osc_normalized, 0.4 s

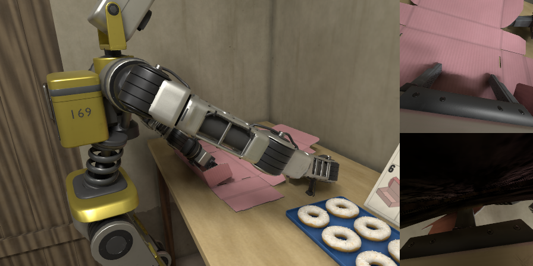R 580 -101 21, 21 91 -36, -97 23 0, 0. L 367 34 18, 72 -6 -69, -8 -100 0, 110. Base. Camera -119 -773 477, 43 84 -32, 88 -47 -5

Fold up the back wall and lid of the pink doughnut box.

[-0.002, 0.011, 0.045, 0.011, -0.009, 0.042, 1.00, 0.000, 0.000, 0.000, 0.000, 0.000, 0.000, -0.99, 0.000, 0.000, 0.000]
